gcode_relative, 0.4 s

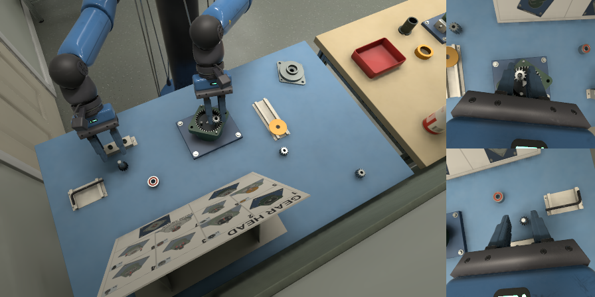R 501 -263 96, 57 12 -82, 20 -98 0, 40. L 462 26 112, 54 0 -84, -1 -100 0, 26. Base. Camera 832 -63 763, -38 12 -92, 23 97 3

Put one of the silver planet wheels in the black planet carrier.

T2 G91 G1 X-0.2 Y-0.7 Z-8.0 A0.0 B0.0 C0.0 S0.3
